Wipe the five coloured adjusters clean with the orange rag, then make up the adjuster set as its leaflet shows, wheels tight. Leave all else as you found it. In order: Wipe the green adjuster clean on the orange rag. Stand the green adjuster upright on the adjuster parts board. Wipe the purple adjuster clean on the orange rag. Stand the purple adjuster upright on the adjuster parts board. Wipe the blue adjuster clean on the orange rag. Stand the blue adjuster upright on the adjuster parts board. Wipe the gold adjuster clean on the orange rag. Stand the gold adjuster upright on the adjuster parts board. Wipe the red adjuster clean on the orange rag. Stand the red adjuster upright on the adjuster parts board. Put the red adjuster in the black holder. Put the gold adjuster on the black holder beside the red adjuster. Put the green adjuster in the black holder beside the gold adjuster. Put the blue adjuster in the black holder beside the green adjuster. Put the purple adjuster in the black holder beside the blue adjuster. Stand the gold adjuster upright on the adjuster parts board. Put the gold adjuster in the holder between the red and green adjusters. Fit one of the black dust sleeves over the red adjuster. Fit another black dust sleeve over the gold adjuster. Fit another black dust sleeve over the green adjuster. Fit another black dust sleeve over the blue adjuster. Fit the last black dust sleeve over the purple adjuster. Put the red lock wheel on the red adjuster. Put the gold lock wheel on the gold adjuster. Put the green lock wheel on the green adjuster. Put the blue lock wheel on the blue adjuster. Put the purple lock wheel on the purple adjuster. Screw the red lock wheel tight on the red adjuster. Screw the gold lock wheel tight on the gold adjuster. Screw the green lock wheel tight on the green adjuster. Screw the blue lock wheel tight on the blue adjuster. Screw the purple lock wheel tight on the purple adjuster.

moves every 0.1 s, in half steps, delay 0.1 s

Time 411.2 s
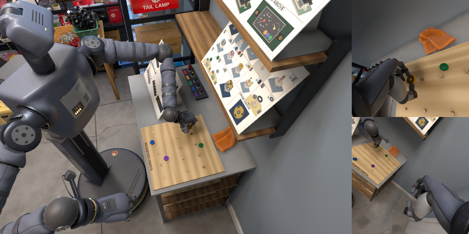C554 R451687290500600500593500538011t517528607i517566608m506543574r490540566l479539560e359665256 L516756418503600502416503445012t517473607i517435608m506456567r490459560l479460554e477671475

L596488582503508503500
L594488581503504503500
L587486581502500505500l500500501
L578488584502496505500i501504498l500499500
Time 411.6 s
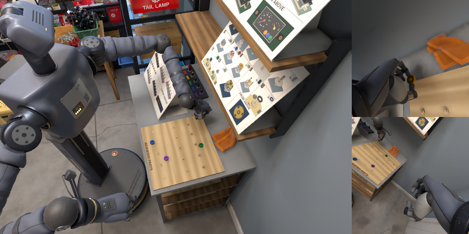C554 R451687290500600500593500538011t517528607i517566608m506543574r490540566l479539560e358665256 L535753435500600504414502449012t517473607i517435608m506456567r490459560l479460554e475667482

L555490593503492503500t500498499i501505498m500500499r499499499l500499499e490486522
L527494601503488503500t500497498m500500498r499499498e484484532
L500496611501482503500t499498499m500499497l500499498e475486546
L479500616499478502500t499500499i500503499m500500499r500500499l500500499
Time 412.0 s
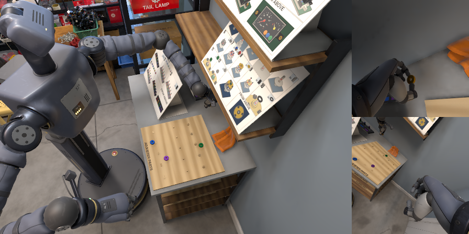C554 R451687290500600500593500538011t517528607i517566608m506543574r490540566l479539560e359665256 L545751455496600505417500444012t518472606i518435608m506456566r490458558l478459553e471665488

L467502618498472499500m500500501r500500501l500501501
L462506616498470499500t500499499i501504499m500501503r500501502
L460508615498468499500t501498500l501501502
L459508617498466499500t501498501i500502501m500501508r500502507l501501506
